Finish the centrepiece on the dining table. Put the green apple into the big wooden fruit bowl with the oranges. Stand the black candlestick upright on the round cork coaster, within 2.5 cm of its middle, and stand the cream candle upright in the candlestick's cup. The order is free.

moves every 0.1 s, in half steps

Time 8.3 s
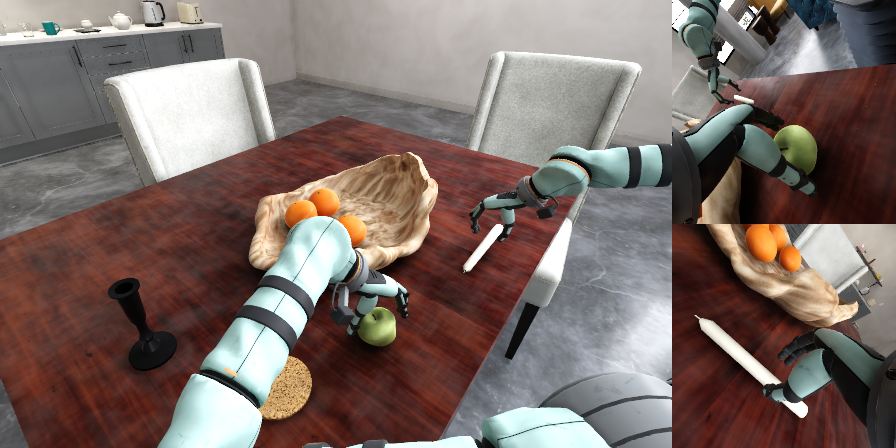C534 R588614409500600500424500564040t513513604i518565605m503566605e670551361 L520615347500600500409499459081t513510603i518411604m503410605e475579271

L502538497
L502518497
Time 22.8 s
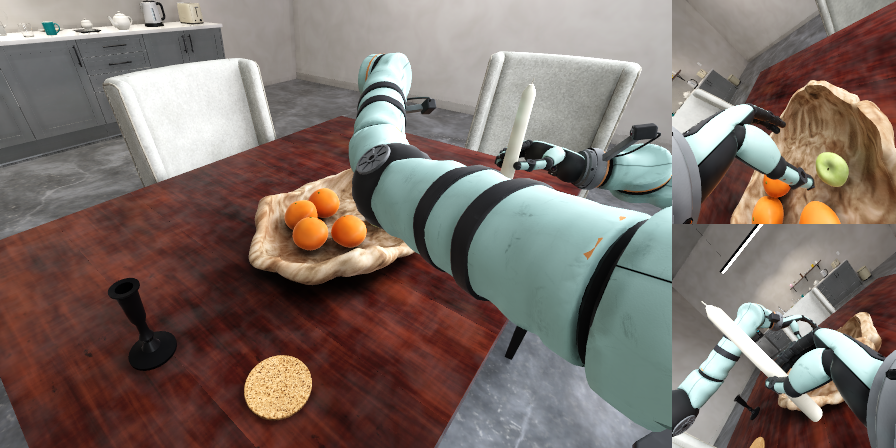C534 R571556378410499457457497590015t514522605i517550605m504550605e679572333 L528575427508600500507500400075t513505604i518416605m504417605e518543331

L478492463509490492500
L460490443514486485500t500496500m500505500
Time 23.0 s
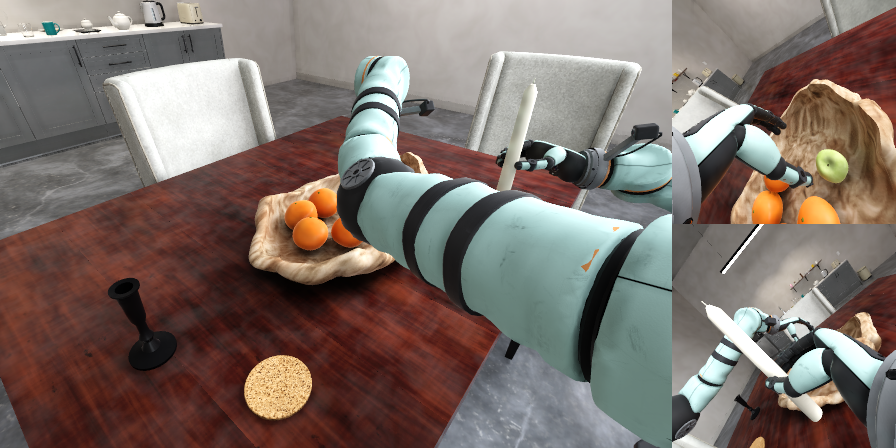C534 R571556377410499457457497590015t514522605i517550605m504550605e679572333 L526575424511599504511503401067t513501605i518421606m504421605e512546327

L446490425517482480500t500496500i500504500m500504500
Rt499510497i500495498 L440490417518480479500t500496500i500504500
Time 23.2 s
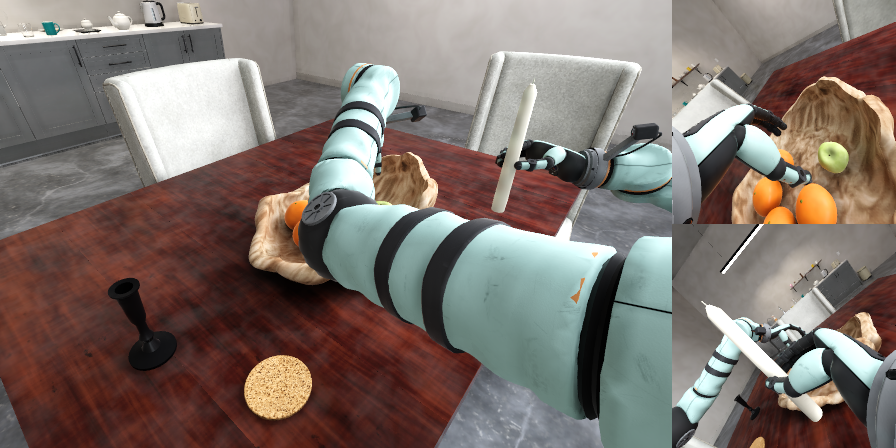C534 R571556378410499457457497590015t514522605i517550605m504550605e679572333 L520574416517598512518509402064t513499605i518422606m504424605e502551317

L439490414520480477500t500496500i500502500
L438492413520480477500t500499500
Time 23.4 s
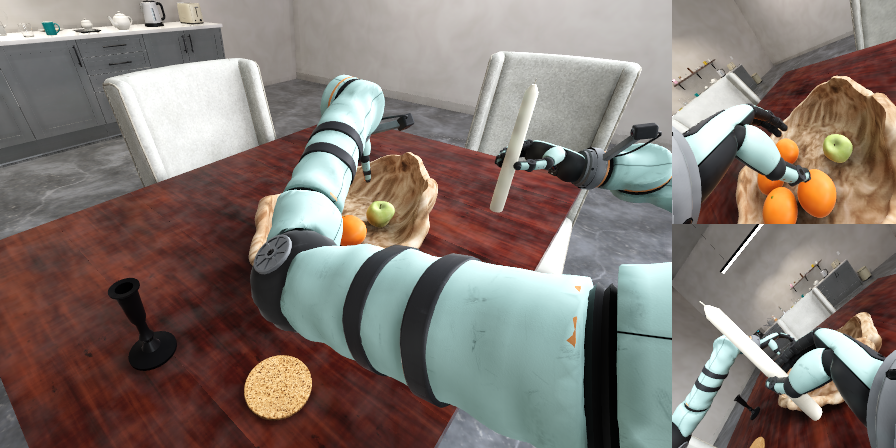C534 R571555377410499457457497590015t513522605i518550605m504550605e679572333 L514573407524595521527515405059t513496605i518425606m504425605e493555305

L439494412520480477500t500497500i500502500m500502500
L439492412521478478500t500500499i500501500m499500500
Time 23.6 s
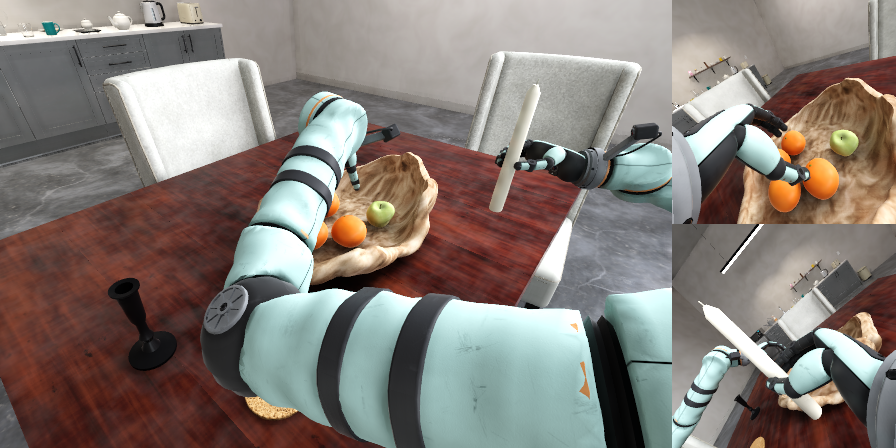C534 R571555377410499457457497590015t513522605i518550605m504550605e679572333 L507573398529590531535520409058t513496605i518425606m504426605e487557293

L441490413521478478500t500501500
L444490415520480477500t500501500m500499500
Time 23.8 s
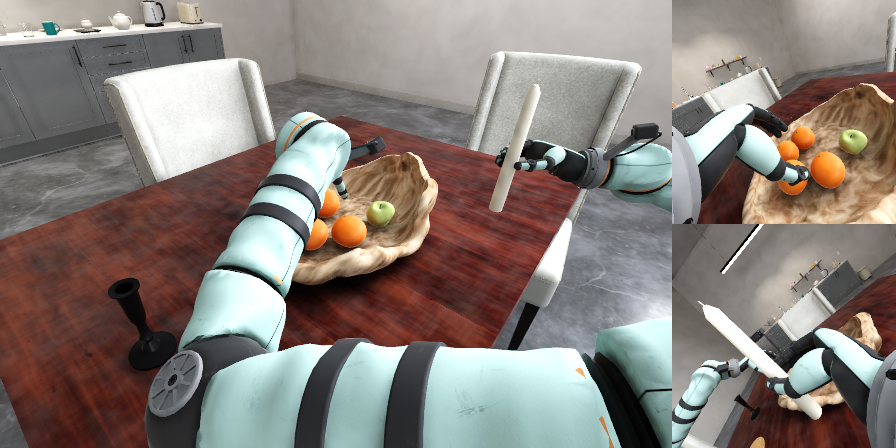C534 R571555377410499457457497590015t513522604i518550605m504550605e679572333 L501572389533585541545524414057t513496604i517426606m503426605e482559279

L445492416520480477500e492528394
L445494414521478478500
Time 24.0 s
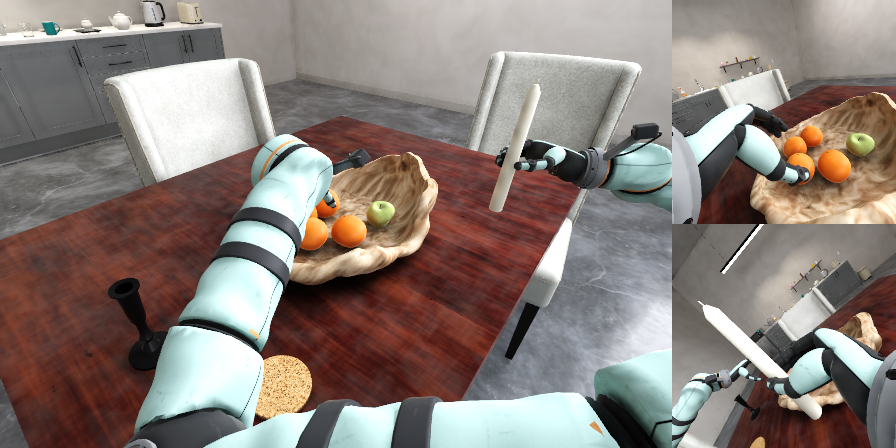C534 R571555377410499457457497590015t513522604i518550605m504550605e679572333 L495571380537578550553527420058t513496604i517426606m503425605e481562267

L442494411521478478500
L441494413521478478500
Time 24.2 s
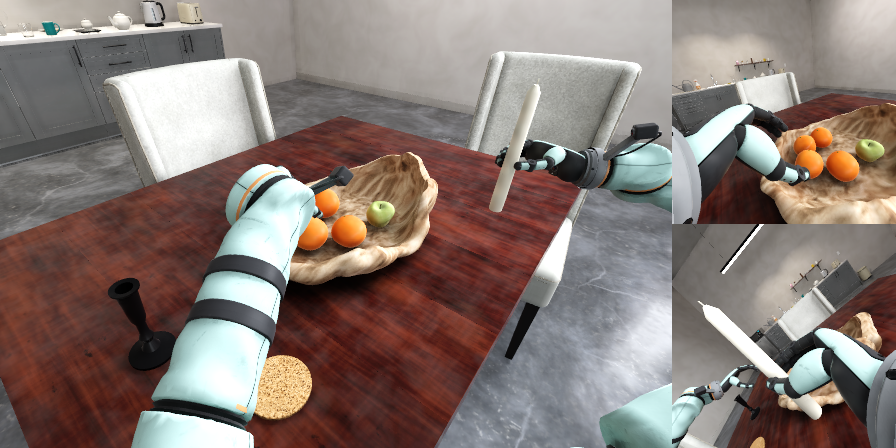C534 R571555377410499457457497590015t513522604i518550605m504550605e679572333 L489571370538571559562528427058t513496604i517426606m504425605e483565255

L439494414521478478500
L438496416521478478500
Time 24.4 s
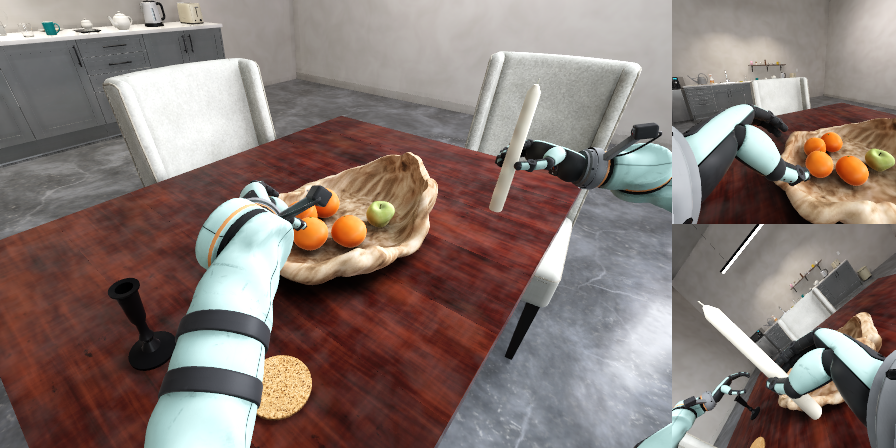C534 R571555377410499457457497590015t513522604i518550605m504550605e679572333 L482570361538563568570529435058t513496604i517426606m504425605e486569244

Rt501510498 L440496417521478478500
L437498420521478478500
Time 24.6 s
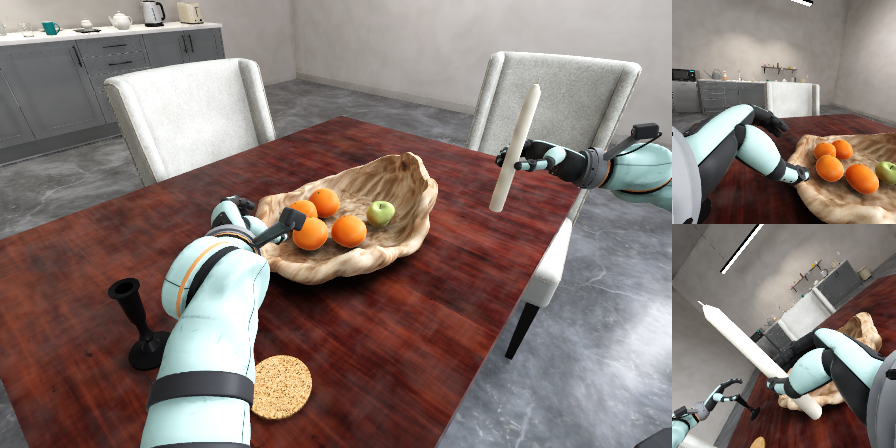C534 R571555377410499457457497590015t513522605i518550605m504550605e679572333 L476570352537554576577528443058t513496604i517426606m504425605e491571235

L431502426521478478500
L429506432522478477500
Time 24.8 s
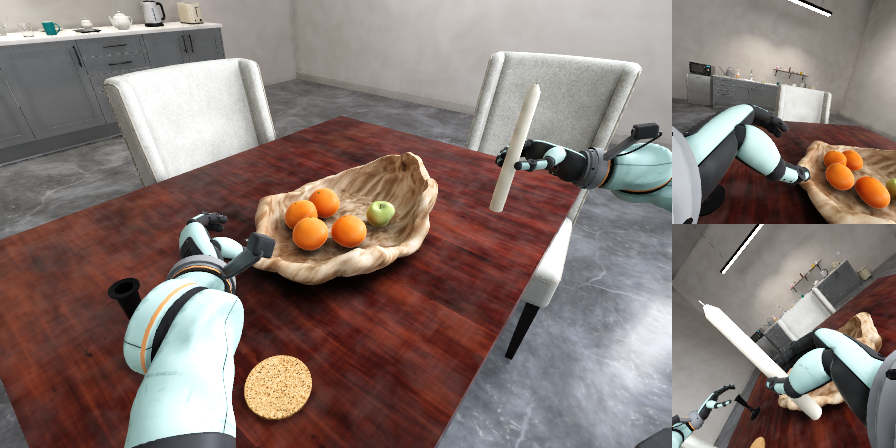C534 R571555377410499457457497590015t513522605i518550605m504550605e679572333 L468570344535544583584525451058t513496604i517426606m504425605e495571228

L430508437522476477500
L426514445521476478500
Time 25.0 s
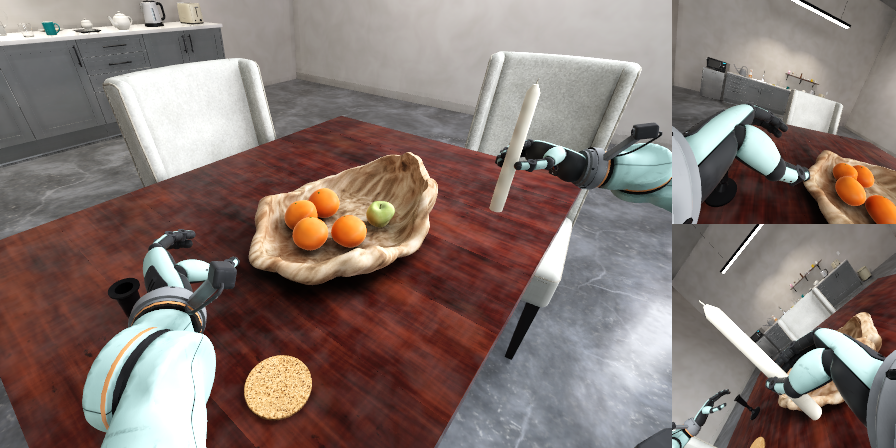C534 R571555377410499457457497590015t513522605i518550605m504550605e679572333 L460571337531534589590521461058t513496604i517426606m504425605e498571223

L422520454523478480500
L417522460521478478500
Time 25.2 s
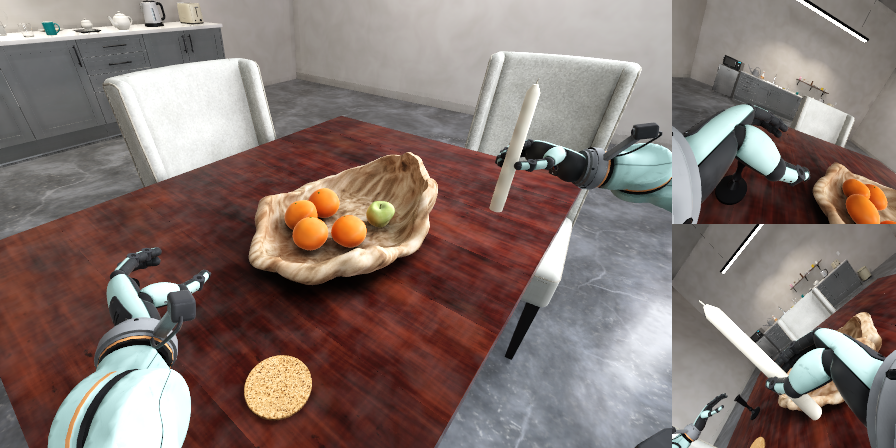C534 R571555377410499457457497590015t513522605i518550605m504550605e679572333 L451573333526524594594517470058t513496604i517426606m504425605e497568220

L413524462521478478500
L415528463520478480500
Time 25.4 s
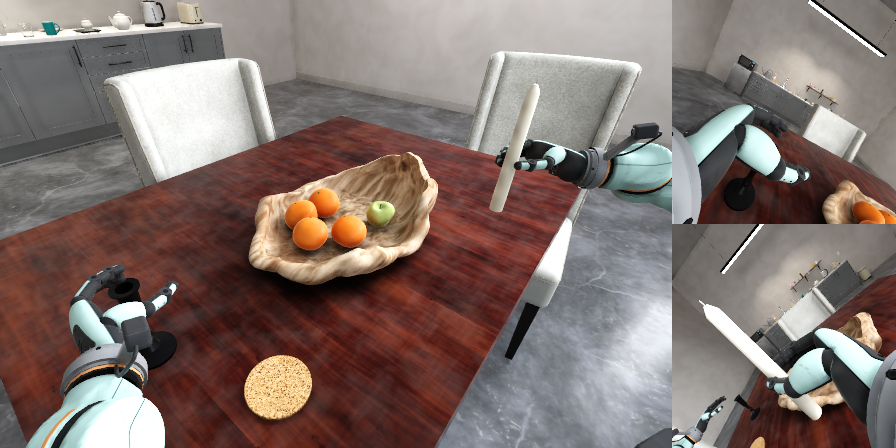C534 R571555377410499457457497590015t513522605i518550605m504550605e679572333 L441575329519514597597511479058t513496604i517426606m504425605e490556219

L422536471520478480500
L440556490516482485500
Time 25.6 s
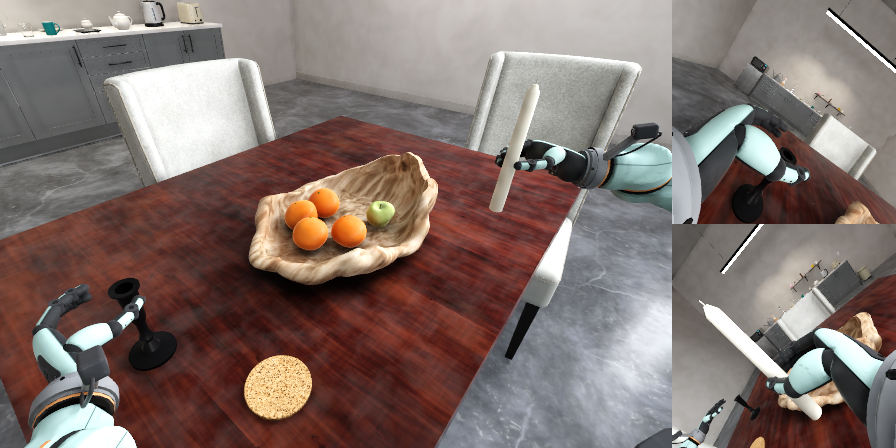C534 R571555377410499457457497590015t513522605i518550605m504550605e679572333 L432579325512505599599505488058t513496604i517426606m504425605e488555222

L461570508510488490500
L482560517505494494500
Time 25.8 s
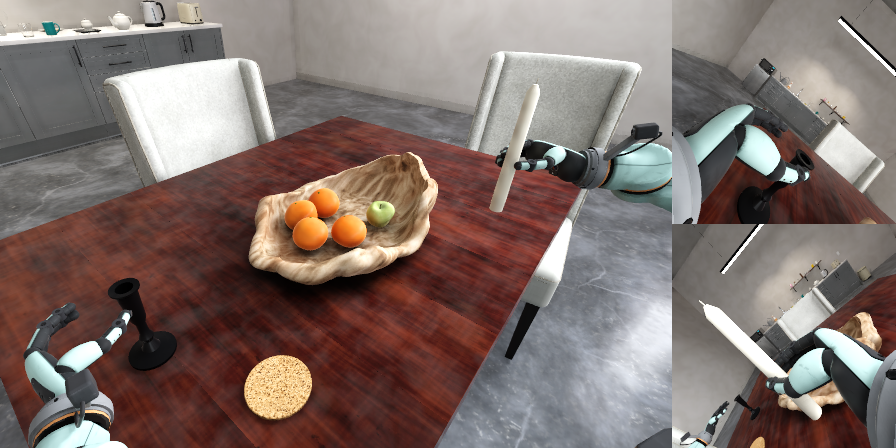C534 R571555377410499457457497590015t513522605i518550605m504550605e679572333 L427587326508500600600502492058t513496604i517426606m504425605e487559227

L498542516
Rt502511497m499496498 L504520508498498499500
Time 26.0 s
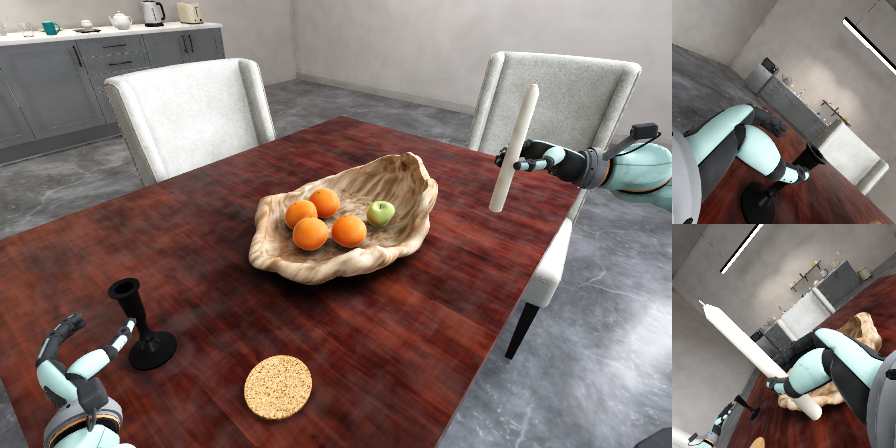C534 R571555377410499457457497590015t513522605i518550605m504550605e679572333 L426592328507499600600501493058t513496604i517426606m504425605e487562231

hold
hold
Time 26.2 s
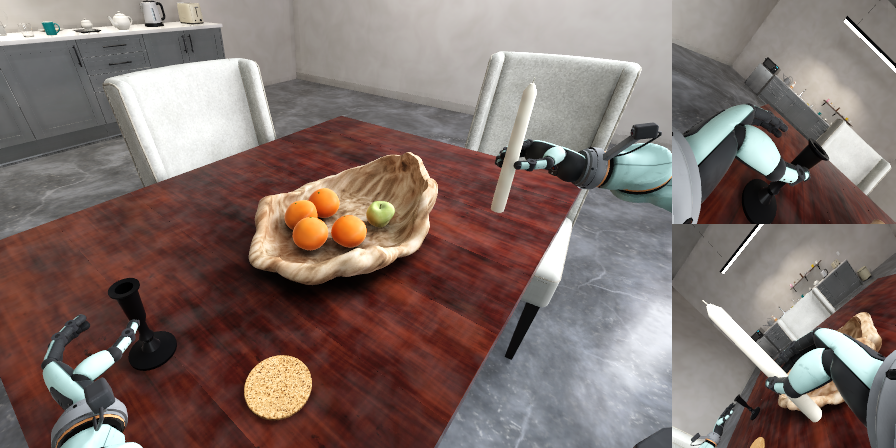C534 R571555377410499457457497590015t514522605i518550605m503550605e679572333 L427593328506499600600500494058t513496604i517426606m504425605e487563231

hold
L504498515t500497500i500502500m500503500
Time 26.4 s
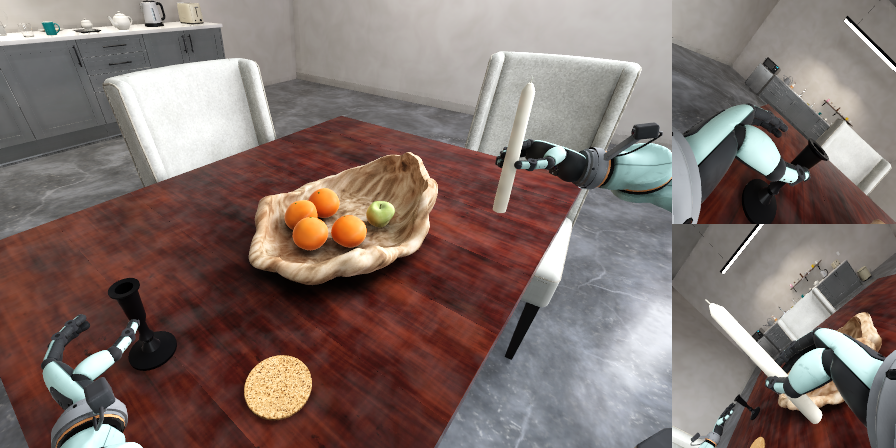C534 R571555377410499457457497590015t514523604i518550605m503550605e679572333 L427593328506500600600500494058t513496604i517426606m504425605e487563231

L506498532t500496500i500501500m500501500
Rt500510498 L507496548t500491500i500504500m500503500
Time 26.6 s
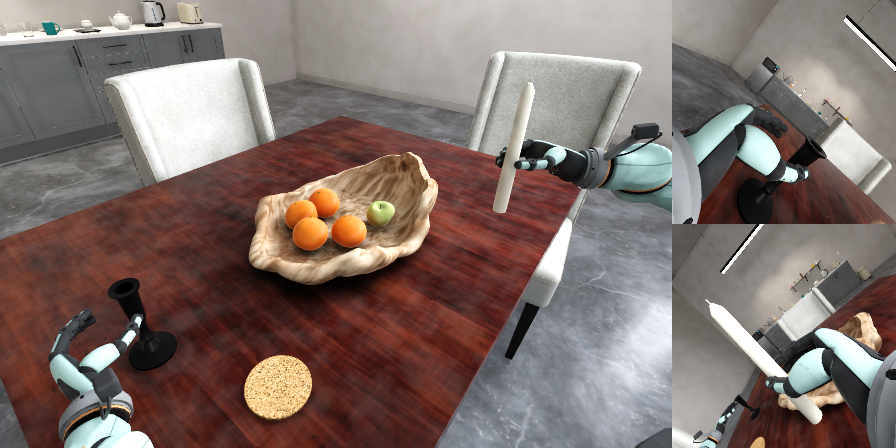C534 R571555377410499457457497590015t514523604i518550605m503550605e679572333 L427593332506500600600500494055t513494604i517427606m504427605e487564234

L508496559t500499500i501500500m500501500
L510494563t500494500i500504500m500503500
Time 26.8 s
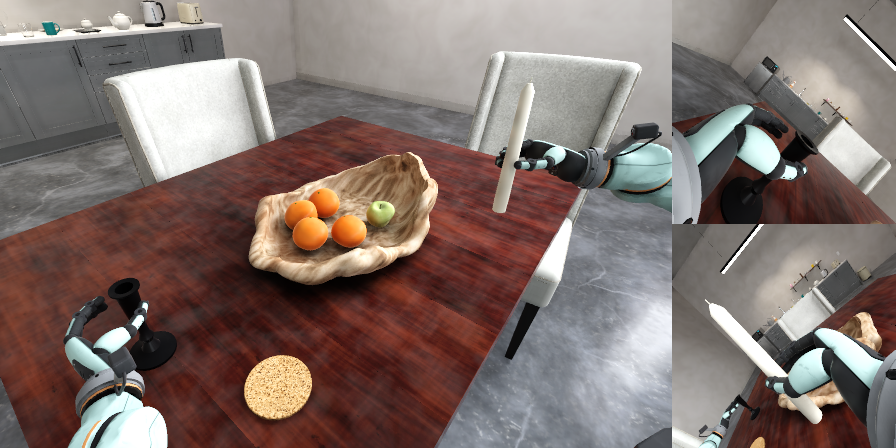C534 R571555377410499457457497590015t514522605i518550605m503550605e679572333 L427593338506500600600500494049t513490604i518428606m504428605e487568239

L509494562t500503500i500501500m500501500
L507496550i500500499
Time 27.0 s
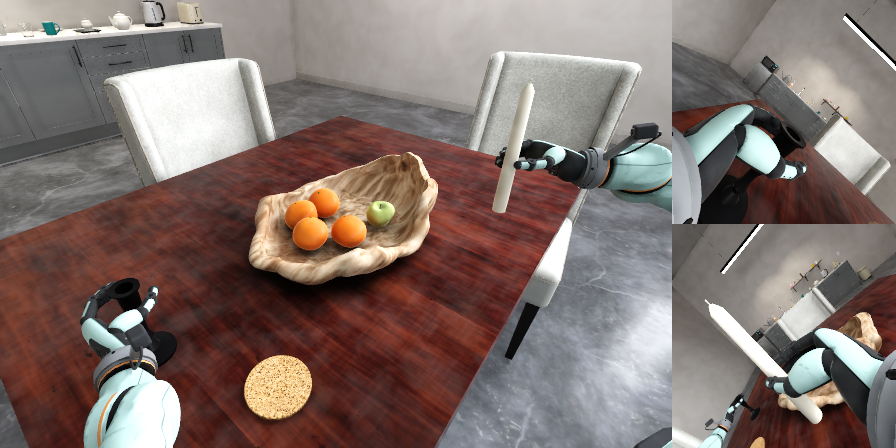C534 R571555377410499457457497590015t514522605i518550605m503550605e679572333 L428593346506500600600500494047t513489605i518430606m504429605e488571244

L505496536i500499500
L504496518
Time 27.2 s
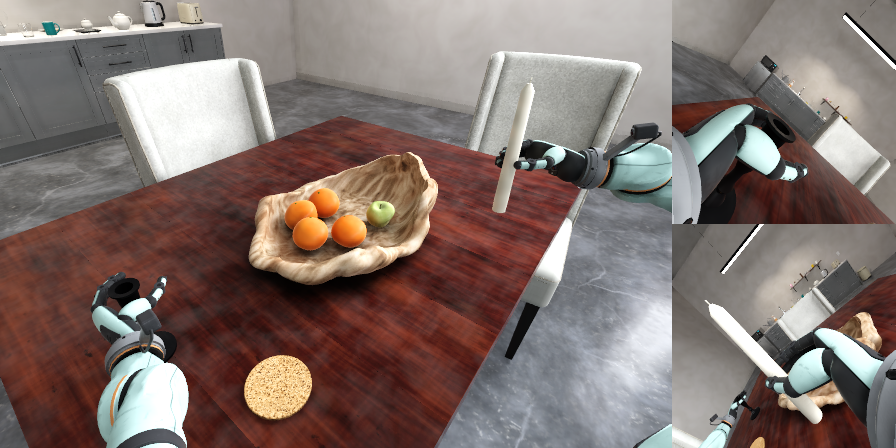C534 R571555377410499457457497590015t514522605i518550605m503550605e679572333 L428593350507500600600500493051t513492604i518429605m504429605e488572248

hold
hold
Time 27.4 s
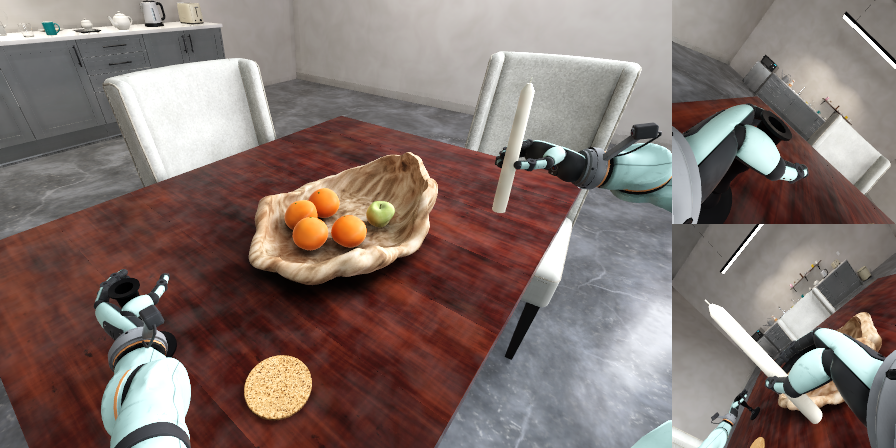C534 R571555377410499457457497590015t514522605i518550605m503550605e679572333 L428593351506500600600500494051t513493604i518428605m504429605e488572248

Rt499510497
hold
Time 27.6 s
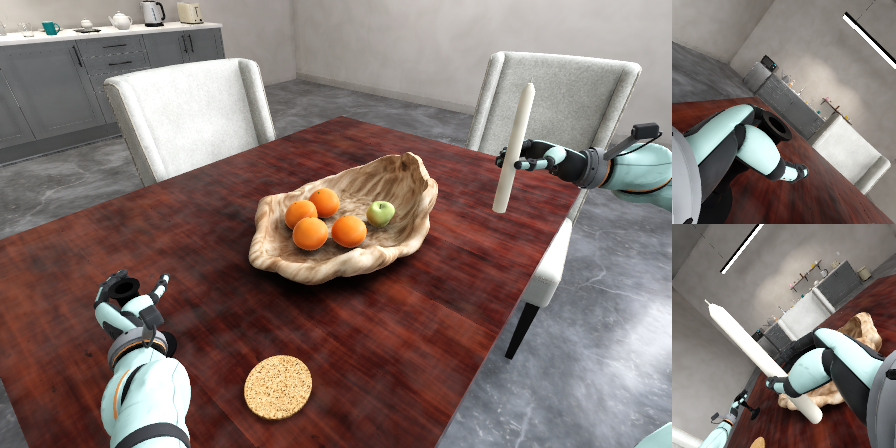C534 R571555377410499457457497590015t514522605i518550605m503550605e679572333 L428593351506500600600500494051t513493604i518429606m504429605e488572248

hold
L501494498
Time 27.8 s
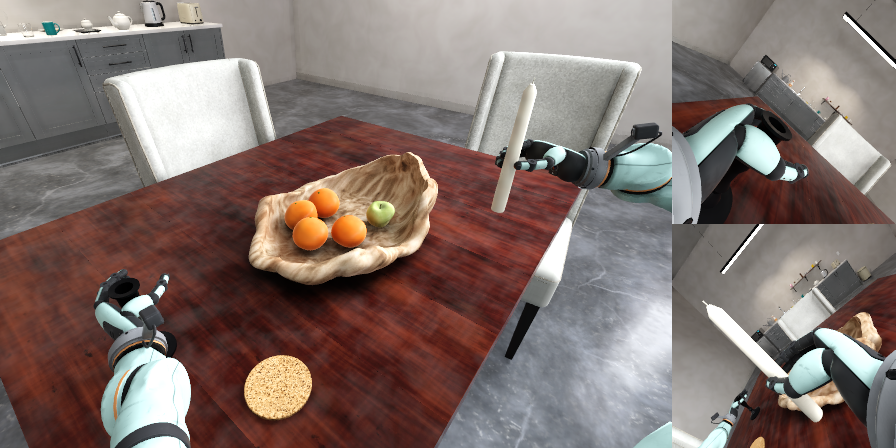C534 R571555377410499457457497590015t513522604i518550605m503550605e679572333 L428593351506500600600500494051t513493604i518429606m504429605e488572248

hold
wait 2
Lt500495500i500504500m500505500
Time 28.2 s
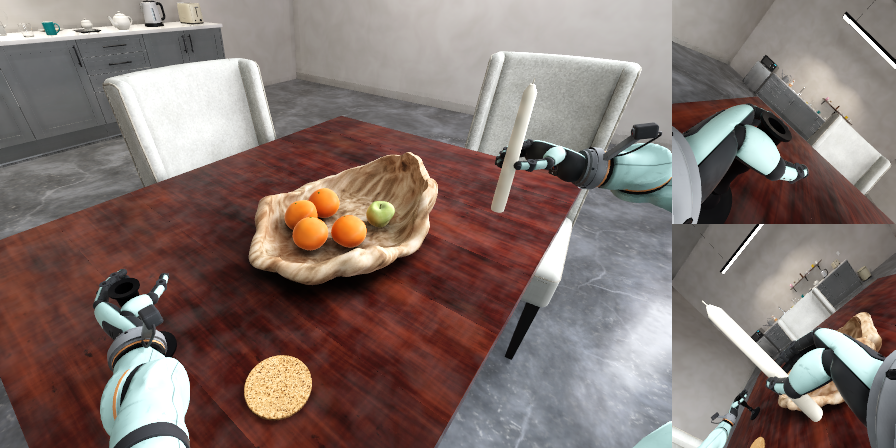C534 R571555377410499457457497590015t513522604i518550605m503550605e679572333 L428593351506500600600500494051t513493604i518429606m504429605e488572248

hold
Lt500495500i500505500m500505500
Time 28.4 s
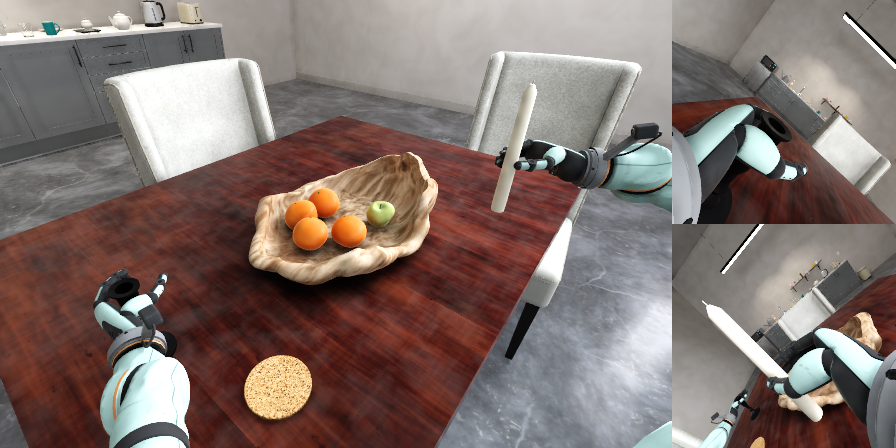C534 R571555377410499457457497590015t513522604i518550605m503550605e679572333 L428593351506500600600500494045t513490604i518431606m504432605e488572248

Lt500496500i500505500m500505500
Lt500496500i500505500m500505500
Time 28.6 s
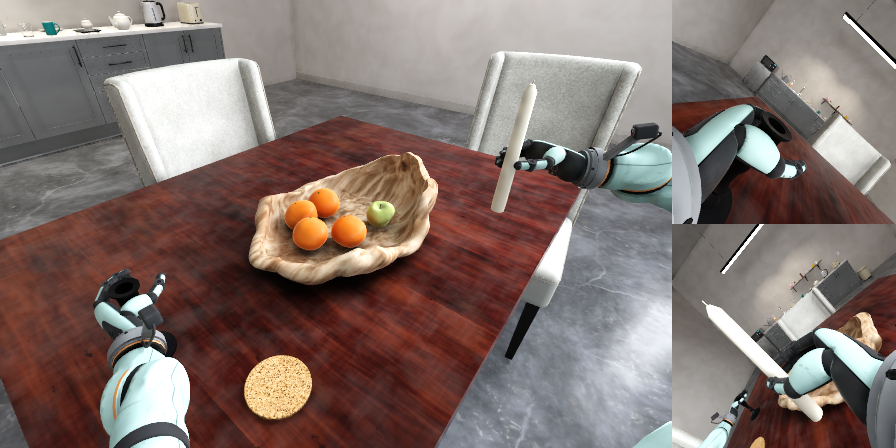C534 R571555377410499457457497590015t513522604i518550605m503550605e679572333 L428593351506500600600500494040t513487604i518434606m504435605e488572248

Lt500496500i500506500m500505500
Lt500496500i500506500m500505500
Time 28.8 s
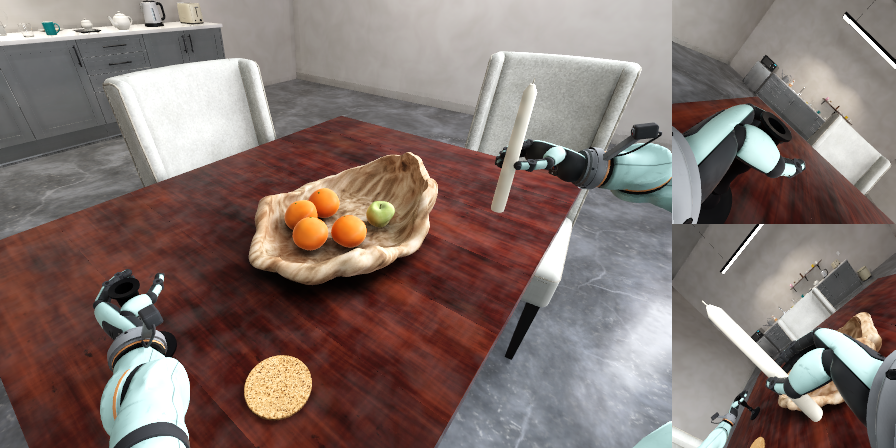C534 R571555377410499457457497590015t513522604i518550605m503550605e679572333 L428593351506500600600500494035t513485605i518438606m504438605e488572248

Lt500496500i500506500m500505500
Lt500496500i500506500m500505500
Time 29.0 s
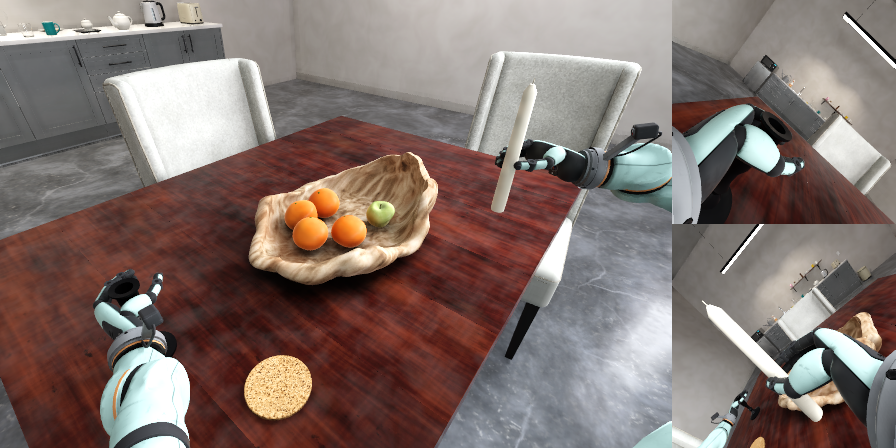C534 R571555377410499457457497590015t513522604i518550605m503550605e679572333 L428593351506500600600500494029t513483605i518441606m504441605e488572248

Lt500496500i500506500m500505500
Lt500496500i500506500m500505500
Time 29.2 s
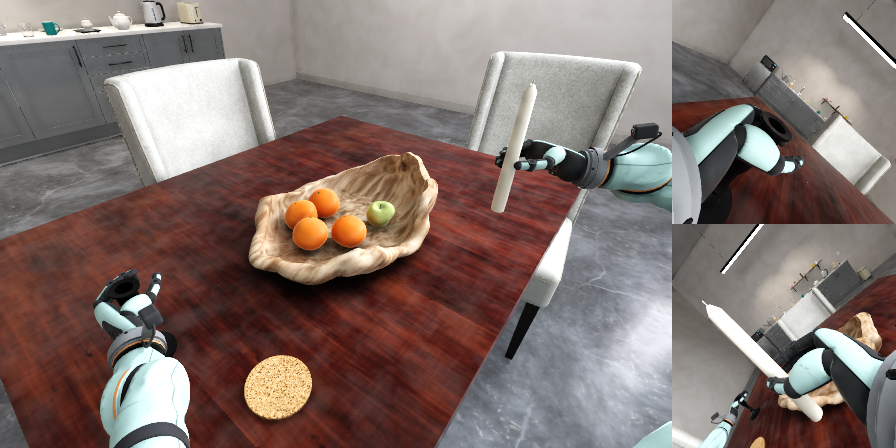C534 R571555377410499457457497590015t513522604i518550605m503550605e679572333 L428593351506500600600500494023t513481605i518445606m504444605e488572248

Lt500495500i500506500m500505500
Lt500495500i500506500m500505500
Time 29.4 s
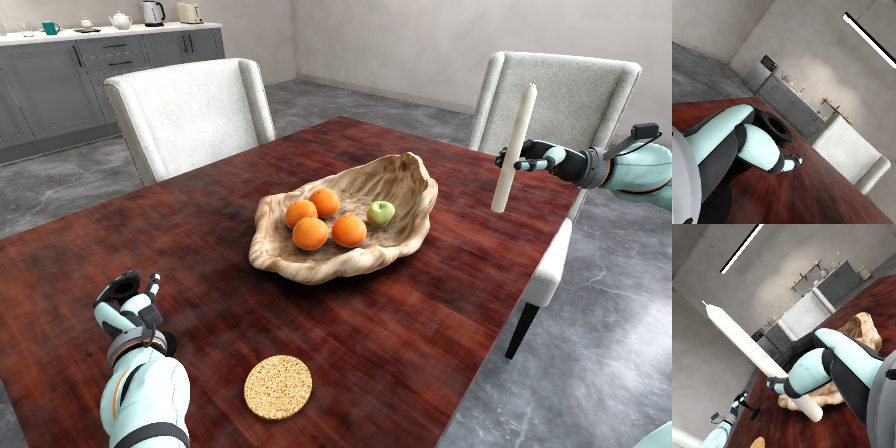C534 R571555377410499457457497590015t513522604i518550605m503550605e679572333 L428593351506500600600500494017t513478605i518449606m504447605e488572248

Lt500495500i500507500m500505500
Lt500495500i500507500m500505500
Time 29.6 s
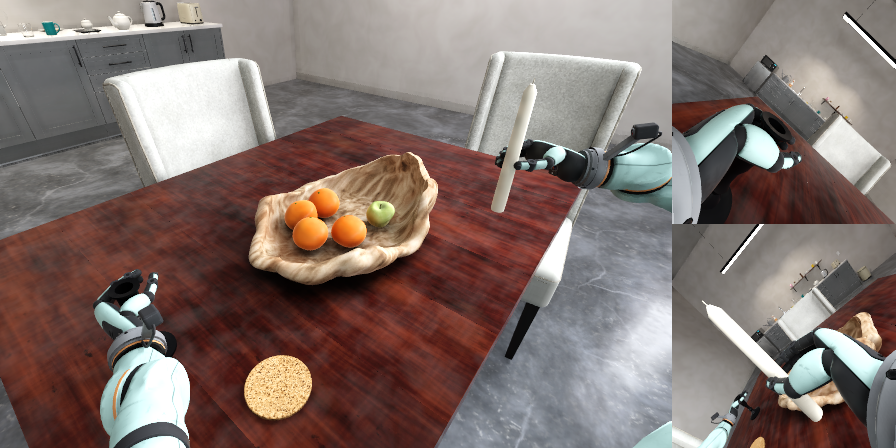C534 R571555377410499457457497590015t513522604i518550605m503550605e679572333 L428593351506500600600500494011t513475605i518452606m504451605e488572248

Lt500495500i500506499m500505500
Lt499495500m500505500
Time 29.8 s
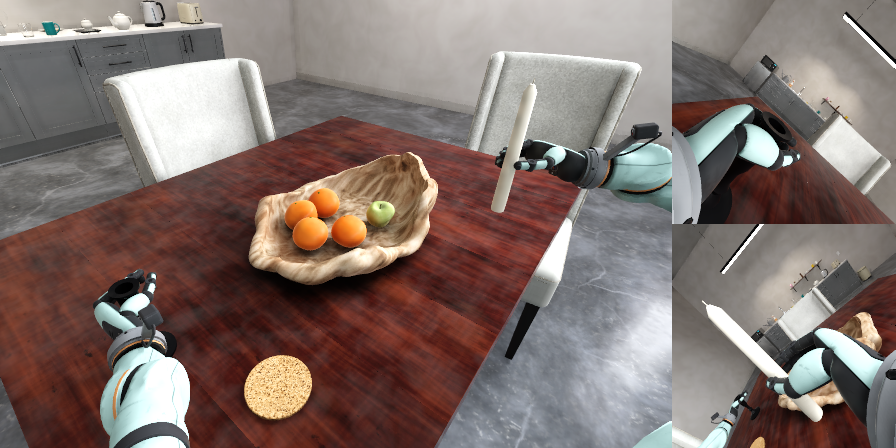C534 R571555377410499457457497590015t513522604i518550605m503550605e679572333 L428593351506500600600500494005t513472605i518456606m504454605e488572248

Lt499495500m500505500
Lt500495500
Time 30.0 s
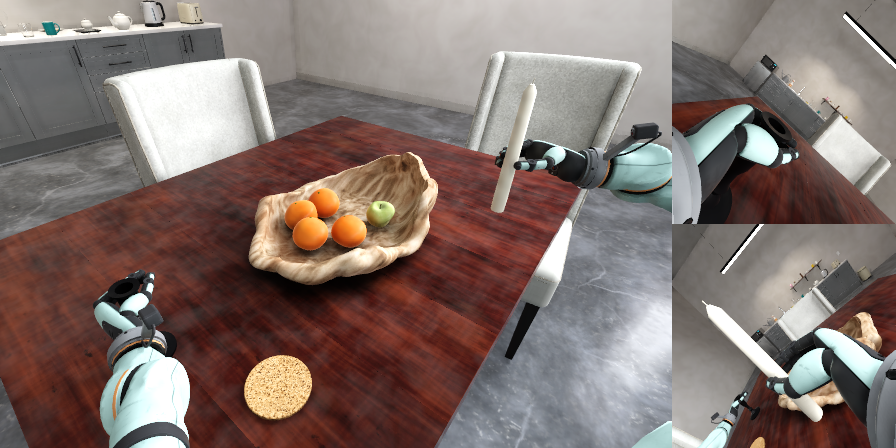C534 R571555377410499457457497590015t513522604i518550605m503550605e679572333 L428593351506500600600500494000t513470605i518458605m504457605e488572248

Lt501496498i500502499m500500499
Lt501492497i499506498m500501499
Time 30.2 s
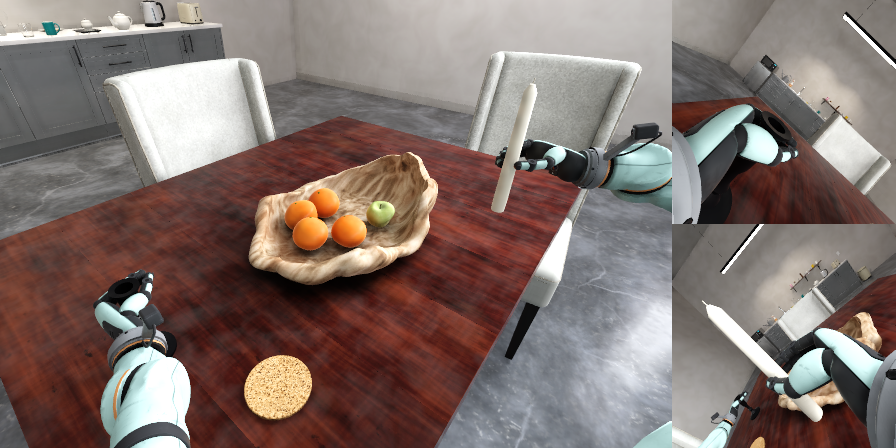C534 R571555377410499457457497590015t513522604i518550605m503550605e679572333 L428593351506500600600500494000t513467604i518458605m504458605e488572248

L504494498t502488495i499510496m500503498
L504492498
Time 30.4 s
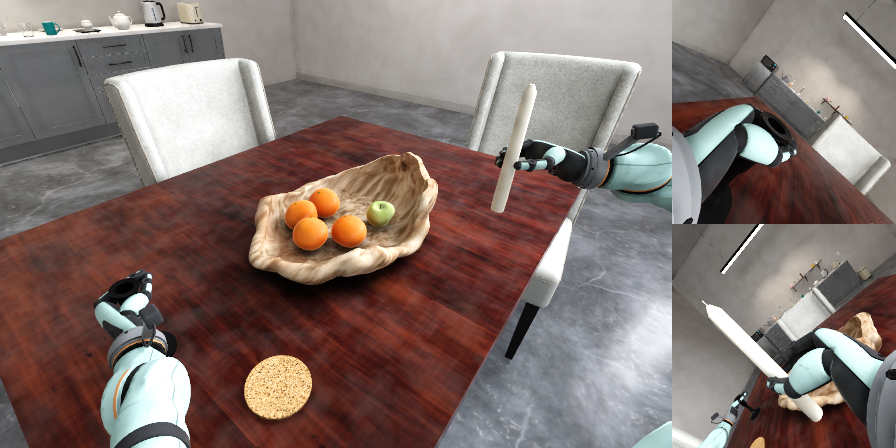C534 R571555377410499457457497590015t513522604i518550605m503550605e679572333 L428593351506500600600500494000t513466603i518459605m504459604e488572248

Lt502489496i499510496
L504482498
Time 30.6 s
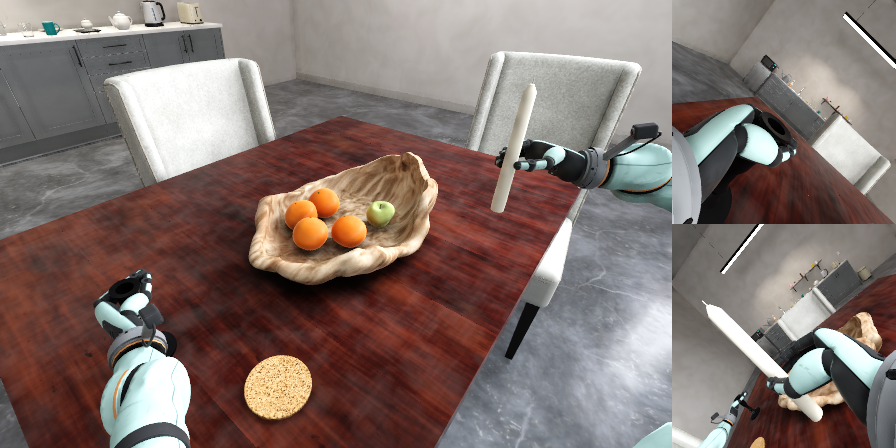C534 R571555377410499457457497590015t513522604i518550605m503550605e679572333 L428593351506500600600500494000t512465603i519459605m504459604e488573248

L508464499m500502499
L530458497500506500500t502489496i497511495m500503499
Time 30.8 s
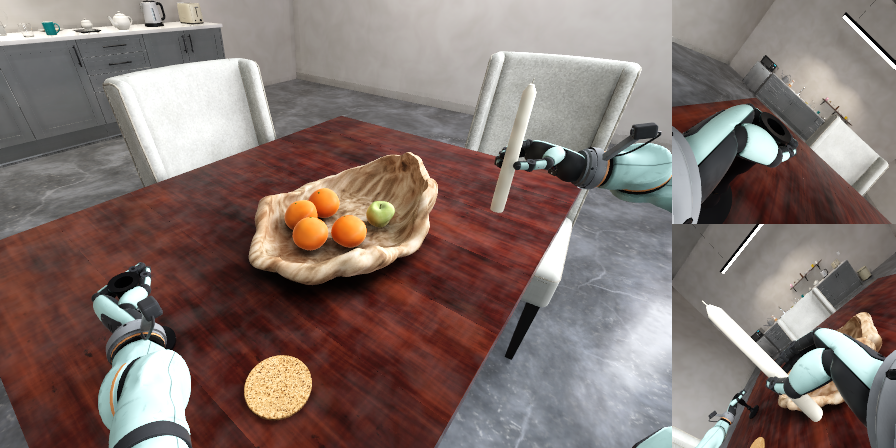C534 R571555377410499457457497590015t513522604i518550605m503550605e679572333 L430589351507500600600500493000t512465603i519460605m504460604e489574247

L564464495500514500500
L588474496501520498500
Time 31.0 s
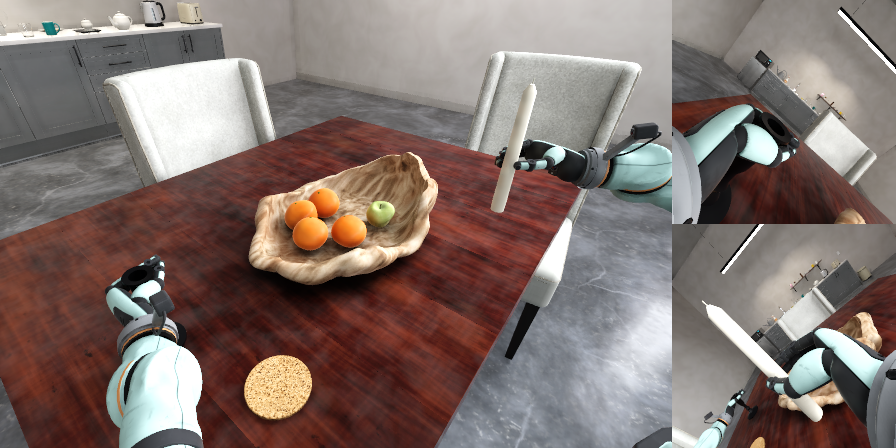C534 R571555377410499457457497590015t513522604i518550605m503550605e679572333 L438586351513500599599500487000t512465603i521462604m503460604e492577244

L601486496501522498500t503489497i495508496
R498496493 L606494495501524498500
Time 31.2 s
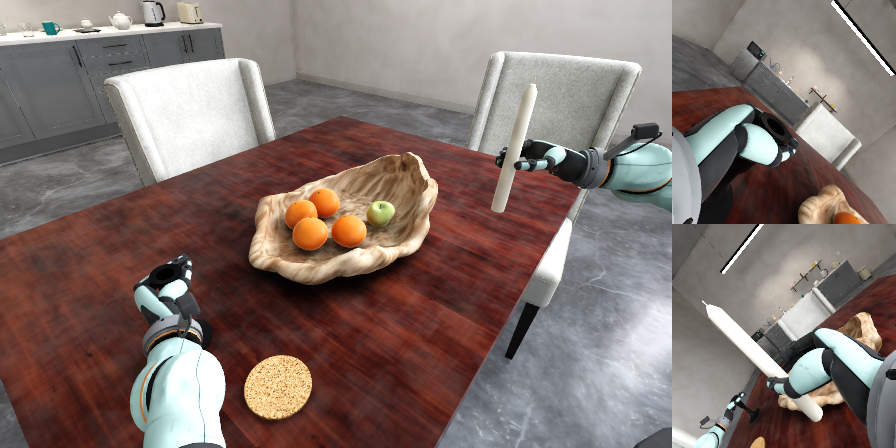C534 R571555377410499457457497590015t513522604i518550605m503550605e679572333 L449586351521499598598499479000t512465603i519461605m503460604e496579240

R485494486 L610492497501524498500
R471492476502502501500 L608492499501526498500
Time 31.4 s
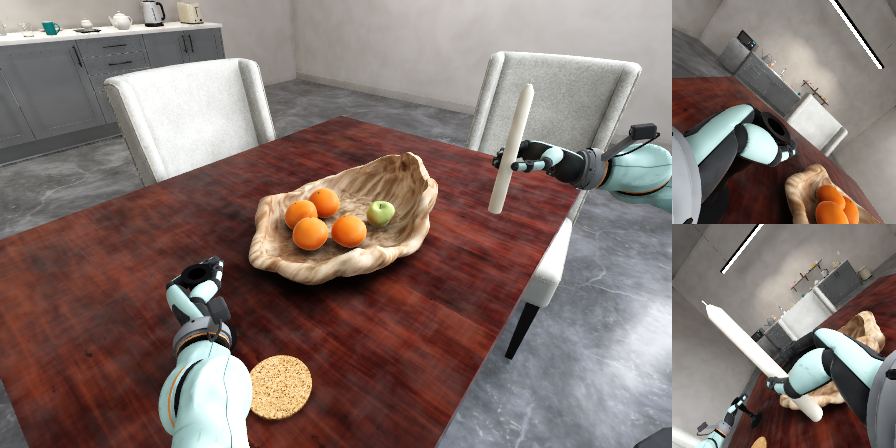C534 R568555376410499457457497590015t513522604i518550605m503550605e678572333 L461586350529499596596498471000t511465604i517460605m503460604e499581236

R458490463 L610492497501526498500
R445488454500504500500 L611494499501526498500t505489496i500511495
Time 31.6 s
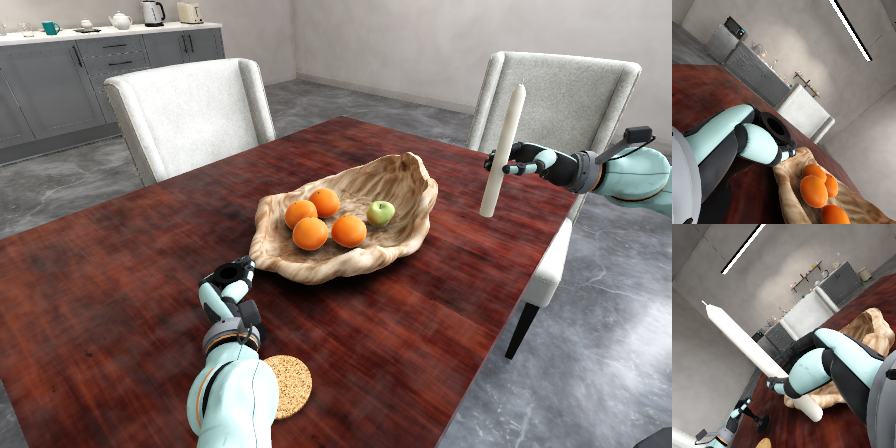C534 R563555371409499458458497591015t513522604i518550605m503550605e677570334 L473585350538498592592498462000t511465604i516460605m503460604e499579232

R439490444502504501500e469488512 L611492499501524498500
R437488440 L613492500500526500500
